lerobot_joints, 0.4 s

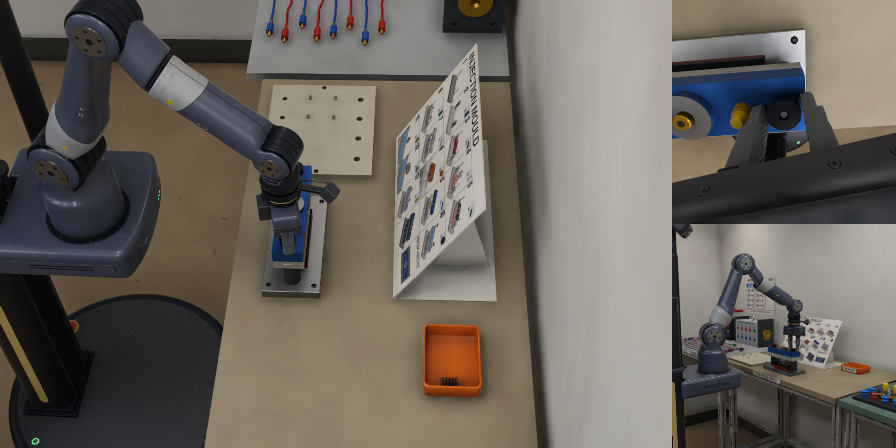R joints 15 30 92 0 58 152, 471 -108 137, 0 0 -100, 23 -97 0, 33. Torso joints 538. Base. Camera 698 -1220 1523, -8 64 -77, 100 8 -4
{"j1.pos": 14.8, "j2.pos": 30.0, "j3.pos": 92.0, "j4.pos": 0.0, "j5.pos": 58.2, "j6.pos": 151.8, "grip.pos": 30, "t1.pos": 538.5, "forward.pos": 0.0, "left.pos": 0.0, "turn_left.pos": 0.0}

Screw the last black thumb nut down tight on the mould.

{"j1.pos": 14.6, "j2.pos": 30.0, "j3.pos": 92.0, "j4.pos": -0.2, "j5.pos": 58.2, "j6.pos": 130.4, "grip.pos": 38, "t1.pos": 538.5, "forward.pos": 0.0, "left.pos": 0.0, "turn_left.pos": 0.0}
